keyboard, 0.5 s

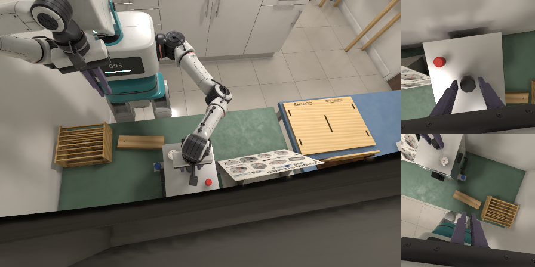R -279 556 377, 6 100 -7, -95 3 -32, 12. L 17 765 170, -2 100 0, -99 -2 -16, 56. Base. Camera 1056, 7 92 39, 100 -8 0

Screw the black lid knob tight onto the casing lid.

L> f1 x24
